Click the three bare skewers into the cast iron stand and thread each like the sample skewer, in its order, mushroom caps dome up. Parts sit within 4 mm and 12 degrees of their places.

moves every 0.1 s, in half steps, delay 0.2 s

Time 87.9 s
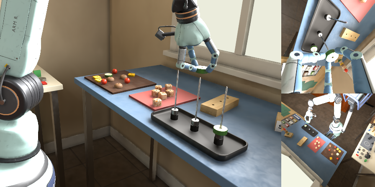C520 R543546428532592522575461554034t500484633i526514647m475515647e439472418

R500526500
R500544500
R500564500
R500578500
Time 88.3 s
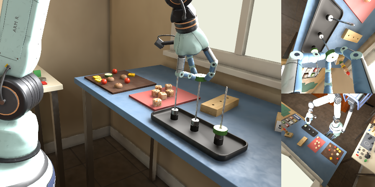C520 R543552428532592522575461554034t500484633i526514647m475515647e440472418

R500584500
R498586499
R498582499
R498566499
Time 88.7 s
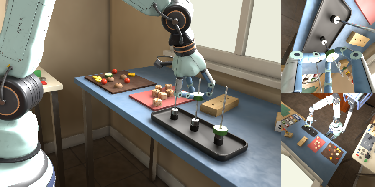C520 R544567428531592523575461554034t500484633i526514647m475515647e445474418

R500546500
R500524500
hold
hold
